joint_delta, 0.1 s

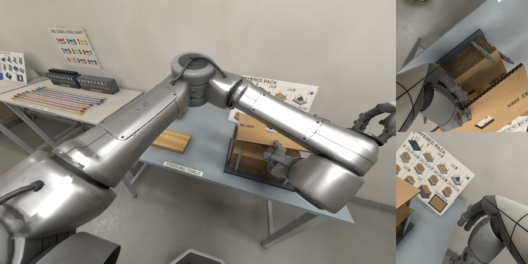R joints 57 102 -50 128 70 -59 59, 581 -434 263, 8 1 -100, 99 -8 8, 56, tips 13 15 134, 26 87 135, 7 87 135, -11 43 71. L joints 105 8 -79 104 -127 99 113, 504 -165 209, 100 -7 -5, 5 0 100, 2, tips 16 -36 134, 26 -54 135, 6 -53 134, -11 -46 61. Torso joints 698. Base. Head 14 41. Camera 136 17 554, 73 19 -66, 25 -97 0

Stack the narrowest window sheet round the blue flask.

R500500500500500500500501t500500500i500500500m500499500r500500500 L500500500501500501501498t494477491i498506497m499507497r500500500 E499500
